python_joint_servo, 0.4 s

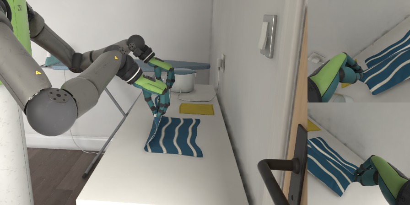R joints 43 44 -58 123 19 -84 74, 515 -149 138, 14 9 -99, 98 -14 12, 0, tips 15 39 126, 22 51 126, 4 50 126, -12 47 121, -28 49 109. L joints 39 33 -38 100 34 -69 22, 615 159 135, 11 -4 -99, -94 31 -12, 0, tips 14 -41 125, 21 -52 126, 3 -50 125, -12 -47 122, -28 -49 109. Camera 320 -1061 442, 19 94 -28, 98 -20 0
right.servo_j([0.744, 0.764, -1.019, 2.142, 0.338, -1.465, 1.283])
right.gripper.move(0.000)
right.move_thumb(0.015, 0.039, 0.126)
right.move_index(0.022, 0.051, 0.126)
right.move_middle(0.004, 0.050, 0.126)
right.move_ring(-0.012, 0.047, 0.121)
right.move_little(-0.028, 0.049, 0.109)
left.servo_j([0.676, 0.574, -0.667, 1.750, 0.592, -1.209, 0.392])
left.gripper.move(0.000)
left.move_thumb(0.014, -0.041, 0.125)
left.move_index(0.021, -0.052, 0.126)
left.move_middle(0.003, -0.050, 0.125)
left.move_ring(-0.012, -0.047, 0.122)
left.move_little(-0.028, -0.049, 0.109)

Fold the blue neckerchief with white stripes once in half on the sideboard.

right.servo_j([0.727, 0.750, -1.013, 2.061, 0.327, -1.415, 1.293])
right.move_thumb(0.016, 0.057, 0.120)
right.move_index(0.021, 0.041, 0.122)
right.move_middle(0.005, 0.045, 0.123)
left.servo_j([0.716, 0.511, -0.693, 1.620, 0.575, -1.166, 0.353])
left.move_thumb(0.017, -0.057, 0.119)
left.move_index(0.020, -0.041, 0.122)
left.move_middle(0.004, -0.046, 0.123)
